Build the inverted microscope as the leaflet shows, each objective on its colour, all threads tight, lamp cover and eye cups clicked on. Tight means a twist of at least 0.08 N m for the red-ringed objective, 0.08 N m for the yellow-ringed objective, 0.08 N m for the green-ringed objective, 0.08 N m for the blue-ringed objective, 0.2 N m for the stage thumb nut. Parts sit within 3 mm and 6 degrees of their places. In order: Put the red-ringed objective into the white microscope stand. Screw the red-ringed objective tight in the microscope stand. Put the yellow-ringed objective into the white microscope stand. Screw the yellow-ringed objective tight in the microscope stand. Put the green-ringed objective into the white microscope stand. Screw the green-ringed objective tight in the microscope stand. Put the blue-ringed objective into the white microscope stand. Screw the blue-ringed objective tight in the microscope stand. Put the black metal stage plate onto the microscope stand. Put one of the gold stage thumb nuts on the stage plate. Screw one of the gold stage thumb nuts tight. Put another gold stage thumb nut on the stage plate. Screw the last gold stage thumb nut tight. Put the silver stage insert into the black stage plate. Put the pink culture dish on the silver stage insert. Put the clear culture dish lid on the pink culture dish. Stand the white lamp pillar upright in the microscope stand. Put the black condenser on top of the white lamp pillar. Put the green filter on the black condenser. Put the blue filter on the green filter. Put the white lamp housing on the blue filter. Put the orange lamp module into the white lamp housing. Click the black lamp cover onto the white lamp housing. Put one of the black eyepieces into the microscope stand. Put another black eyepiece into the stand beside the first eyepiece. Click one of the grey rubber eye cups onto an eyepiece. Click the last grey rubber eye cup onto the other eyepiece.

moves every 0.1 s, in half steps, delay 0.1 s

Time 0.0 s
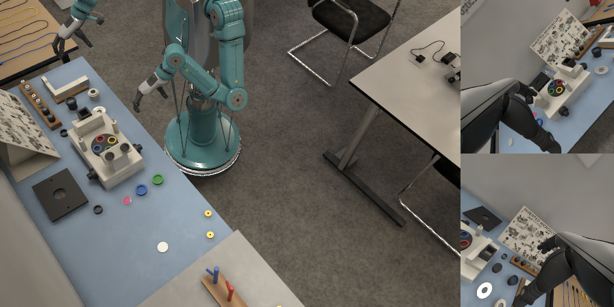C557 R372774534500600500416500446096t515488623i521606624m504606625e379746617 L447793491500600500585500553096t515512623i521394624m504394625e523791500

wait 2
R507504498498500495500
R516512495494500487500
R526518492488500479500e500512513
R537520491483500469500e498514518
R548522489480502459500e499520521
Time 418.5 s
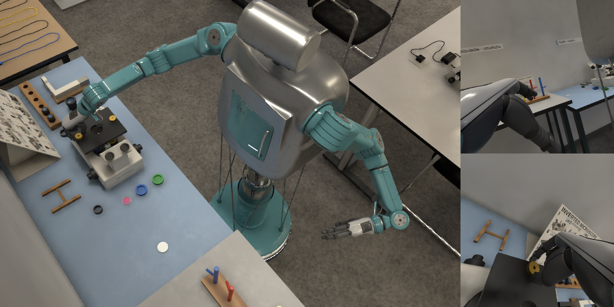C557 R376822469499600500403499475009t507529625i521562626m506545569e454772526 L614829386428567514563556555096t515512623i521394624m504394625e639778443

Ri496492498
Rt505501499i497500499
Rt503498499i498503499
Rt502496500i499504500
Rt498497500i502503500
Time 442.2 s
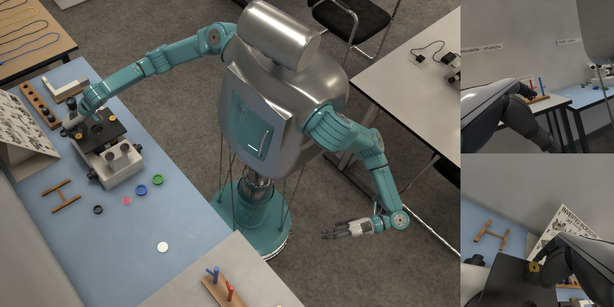C557 R376822469499600500403499475013t514527625i515565627m506545569e454772526 L614829386428567514563556555096t515512623i521394624m504394625e639778443

Rt497498499i504503499
Rt491501500i510500500
Rt486504500i513496500
Rt486507500i512493500
Rt493508500i506492500
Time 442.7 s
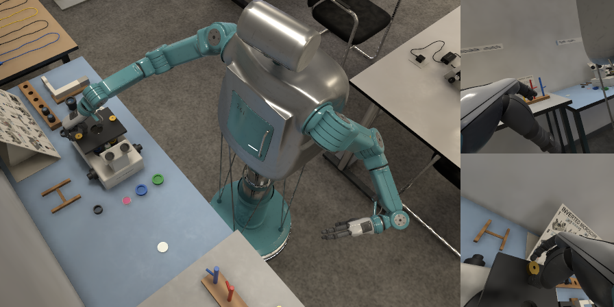C557 R376822469499600500403499475011t502528625i528564626m506545569e454772526 L614829386428567514563556555096t515512623i521394624m504394625e639778443

Rt501509500i500492499
Rt506510499i495491498
Rt508506500i495493498
hold
Rt508504499i496495498
Rt509504499i495495498
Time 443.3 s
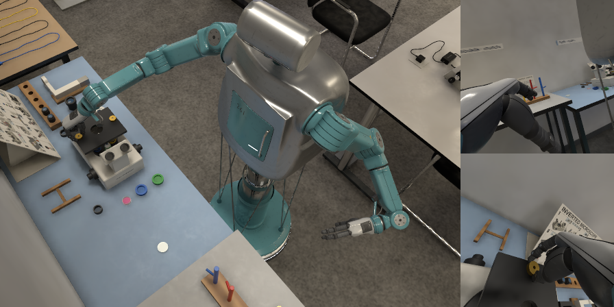C557 R376823469499600500403499475003t501534625i528558626m506545569e454772526 L614829386428567514563556555096t515512623i521394624m504394625e639778443

Rt510504499i494496498
R500500500t511505499i494495498
Rt511506499i494495498
Rt511507498i494494498
Rt510508498i495493498
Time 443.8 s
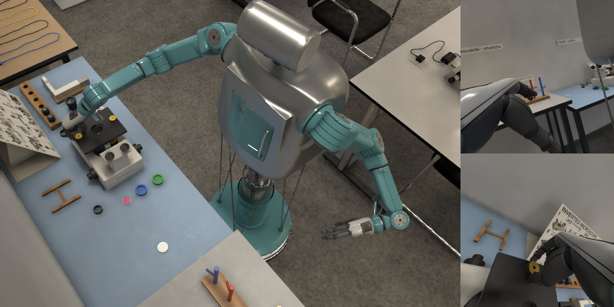C557 R376823469499600500403499475010t508529625i520563626m506545569e454772526 L614829386428567514563556555096t515512623i521394624m504394625e639778443

Rt506501499i496500499
Rt503499499i498502499
Rt501496499i499504499
Rt499497500i502503500
Rt493499500i507501500
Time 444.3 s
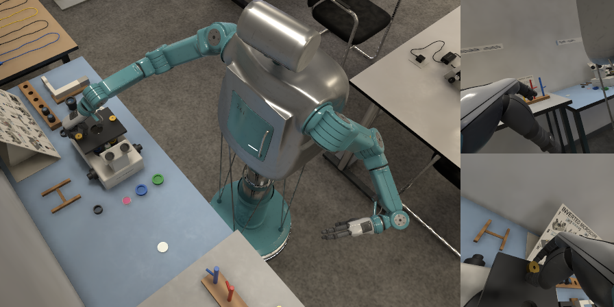C557 R376823469499600500403499475015t515525624i515566625m506545569e454772526 L614829386428567514563556555096t515512623i521394624m504394625e639778443

Rt487503500i512497500
Rt486507500i514494500
Rt490508500i509493500
Rt498509500i502492500
Rt504510500i496491499
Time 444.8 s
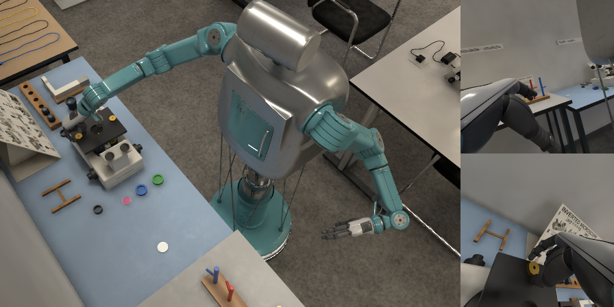C557 R376823469499600500403499475007t499531625i531561626m506545569e454772526 L614829386428567514563556555096t515512623i521394624m504394625e639778443

Rt508509499i495491498
Rt508505500
Ri496495498
Rt508504499i495495498
Rt509504499i494496498
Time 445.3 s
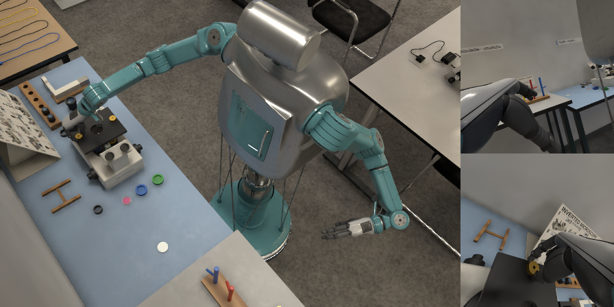C557 R376823469499600500403499475003t502533625i527558626m506545569e454772526 L614829386428567514563556555096t515512623i521394624m504394625e639778443

Rt511504499i494496498
Rt511505499i493495498
Rt511506498
Rt510508498i495493498
Rt509509498
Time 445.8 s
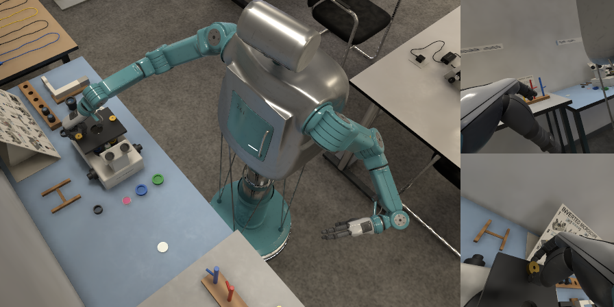C557 R376823469499600500403499475010t510528625i519563627m506545569e454772526 L614829386428567514563556555096t515512623i521394624m504394625e639778443

Rt504500499i497501499
Rt503497499i499504499
Rt501496499
Rt496498500i505502500
Rt489501500i510499500
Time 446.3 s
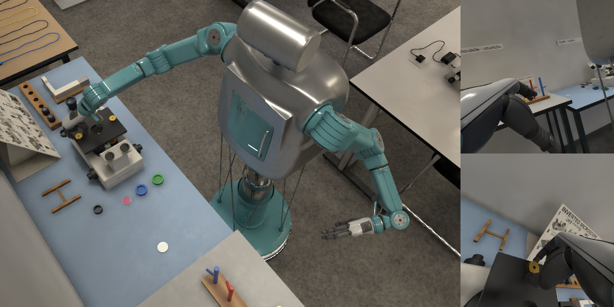C557 R376823469499600500403499475016t515525624i516567626m506545569e454772526 L614829386428567514563556555096t515512623i521394624m504394625e639778443

Rt485506500i513495500
Rt487508500i512493500
Rt495508500i505492500
Rt503509500i499491499
Rt507509499i494491498
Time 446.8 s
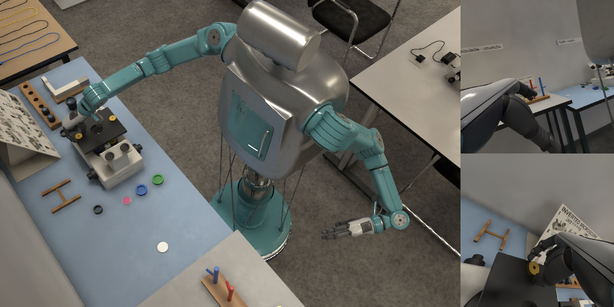C557 R376823469499600500403499475005t499532624i531560626m506545569e454772526 L614829386428567514563556555096t515512623i521394624m504394625e639778443

Rt508506500
hold
Rt508505500i496495499
Rt509505499i495496498
Rt510504499i494496498
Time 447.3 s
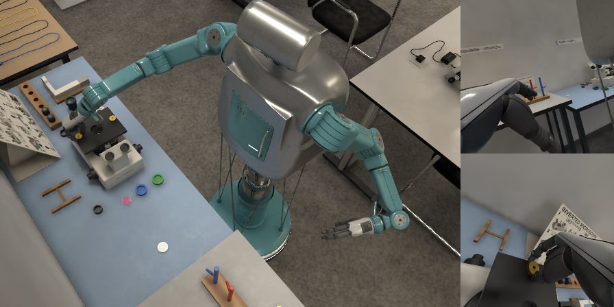C557 R376822469499600500403499475004t502533625i527559626m506545569e454772526 L614829386428567514563556555096t515512623i521394624m504394625e639778443

Rt511505498i494495497
Rt511506498i494494497
Rt511507498i494493498
hold
Rt505501500i496500500
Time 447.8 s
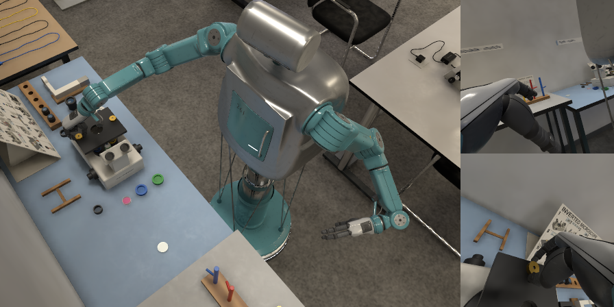C557 R376823469499600500403499475011t511528625i517563626m506545569e454772526 L614829386428567514563556555096t515512623i521394624m504394625e639778443

Rt503498500i499502500
Rt502496500i499504500
Rt499497499i503503499
Rt492500500i508501500
Rt486504500i513496500
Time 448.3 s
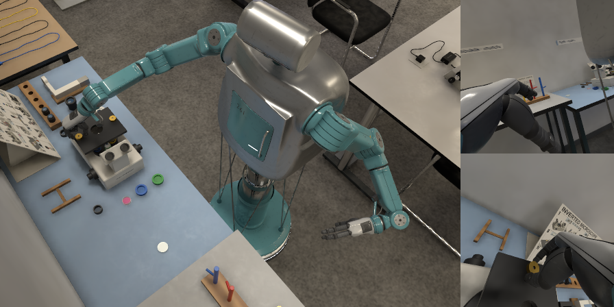C557 R376823469499600500403499475016t514524624i517567626m506545569e454772526 L614829386428567514563556555096t515512623i521394624m504394625e639778443

Rt485507500i513493500
Rt492508500i508492500
Rt500509500i501492499
Rt506510499i496491498
Rt507509499i494491498
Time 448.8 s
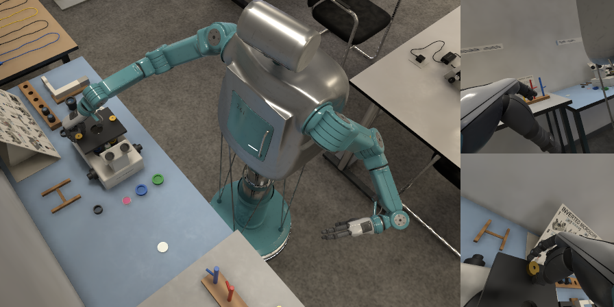C557 R376823469499600500403499475003t500533625i530558626m506545569e454772526 L614829386428567514563556555096t515512623i521394624m504394625e639778443

Rt507505499i495494498
Rt507505499i495495498
Rt508504500i495496498
Rt510505499i495496498
R500500500t511505499i494496498
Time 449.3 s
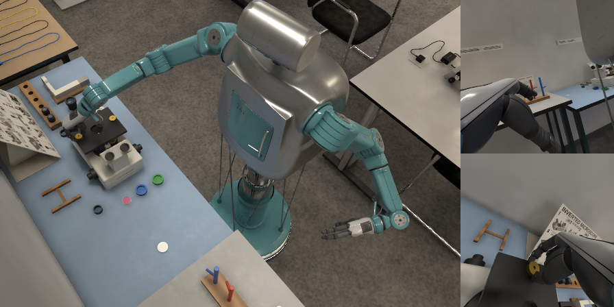C557 R376823469499600500403499475005t503532625i525560626m506545569e454772526 L614829386428567514563556555096t515512623i521394624m504394625e639778443

Rt511506498i494495497
Rt511507498i494494497
Rt510508498i495493498
hold
Rt504499500i498501500
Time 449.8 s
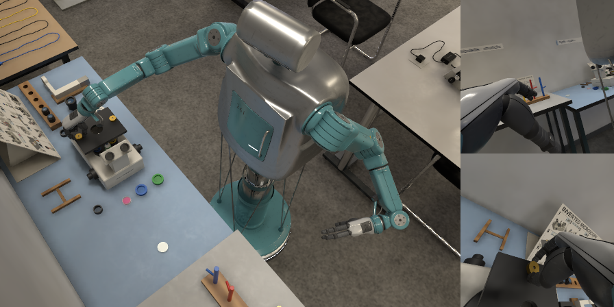C557 R376823469499600500403499475011t512528625i516564626m506545569e454772526 L614829386428567514563556555096t515512623i521394624m504394625e639778443

Rt502496500i499504500
Rt500496500i501504500
Rt495498500i506502500
Rt488502500i511498500
Rt486507500i514494500
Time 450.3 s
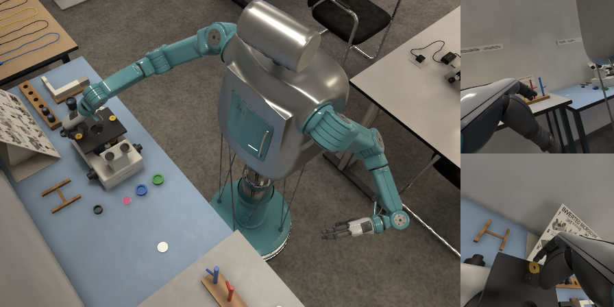C557 R376823469499600500403499475017t514524625i517568626m506545569e454772526 L614829386428567514563556555096t515512623i521394624m504394625e639778443

Rt489508499i510492499
Rt497509499i504492499
Rt503509499i497491498
Rt507509499i495491498
Rt507506500i495494499
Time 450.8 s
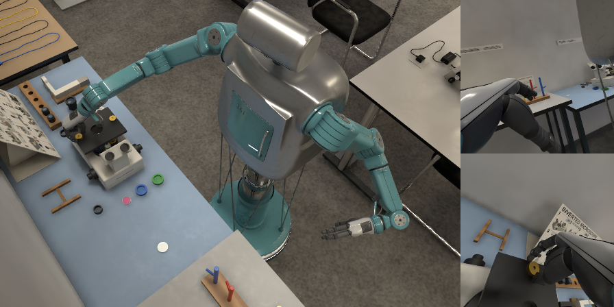C557 R376823469499600500403499475003t501533624i529558625m506545569e454772526 L614829386428567514563556555096t515512623i521394624m504394625e639778443

Rt508505500i496495499
Ri495495498
Rt509505499i495496498
Rt510505499i494496498
Rt511505498i494495498
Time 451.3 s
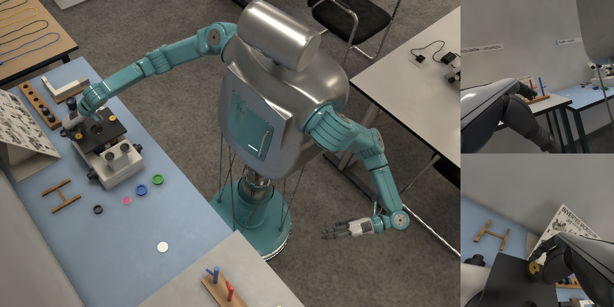C557 R376823469499600500403499475007t504531625i524561626m506545569e454772526 L614829386428567514563556555096t515512623i521394624m504394625e639778443

Rt511506498i494494498
Rt511507498i495493498
Ri496493498
Rt505500500i497501500
Rt502498500i498503500
